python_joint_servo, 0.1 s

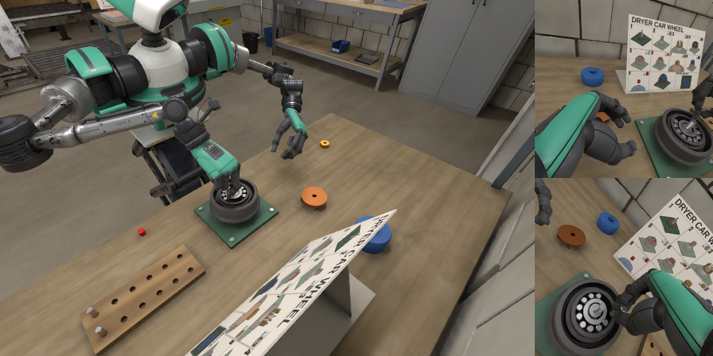R joints 99 50 -84 115 65 -72 53, 524 -104 994, 0 0 -100, 97 26 0, 0, tips 15 38 124, 24 50 125, 6 57 125, -10 42 56, -22 42 51. L joints 42 59 -32 121 69 -50 62, 510 103 993, 0 -74 -67, -100 0 0, 28, tips 15 -25 124, 24 -68 125, 6 -68 125, -10 -41 66, -22 -40 60. Torso joints 230. Base. Camera 942 -367 1471, -53 51 -68, 69 72 0
right.servo_j([1.729, 0.879, -1.466, 2.000, 1.130, -1.258, 0.919])
right.gripper.move(0.000)
right.move_thumb(0.015, 0.038, 0.124)
right.move_index(0.024, 0.050, 0.125)
right.move_middle(0.006, 0.057, 0.125)
right.move_ring(-0.010, 0.042, 0.056)
right.move_little(-0.022, 0.042, 0.051)
left.servo_j([0.733, 1.023, -0.565, 2.111, 1.211, -0.868, 1.090])
left.gripper.move(0.028)
left.move_thumb(0.015, -0.025, 0.124)
left.move_index(0.024, -0.068, 0.125)
left.move_middle(0.006, -0.068, 0.125)
left.move_ring(-0.010, -0.041, 0.066)
left.move_little(-0.022, -0.040, 0.060)
torso.move(0.230)
base.move(0.000, 0.000, 0.000)

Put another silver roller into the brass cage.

right.servo_j([1.724, 0.882, -1.467, 1.999, 1.126, -1.253, 0.917])
right.move_thumb(0.017, 0.052, 0.119)
right.move_index(0.022, 0.045, 0.123)
right.move_middle(0.006, 0.047, 0.120)
right.move_ring(-0.010, 0.043, 0.056)
left.move_middle(0.006, -0.067, 0.125)
left.move_ring(-0.010, -0.040, 0.065)
